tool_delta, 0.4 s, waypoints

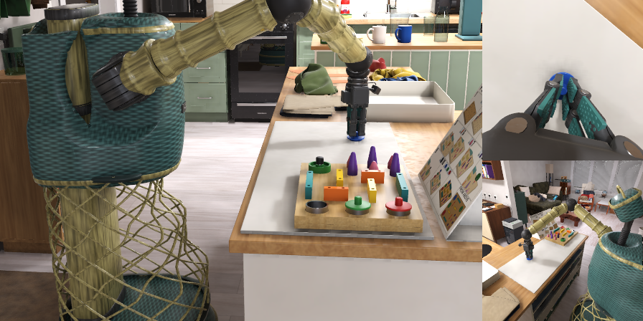R 361 519 1977, 0 100 0, 14 0 -99, 11. Base. Camera 562, -1 30 95, 100 2 0

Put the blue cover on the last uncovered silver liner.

R498503461500500500489 B500500500
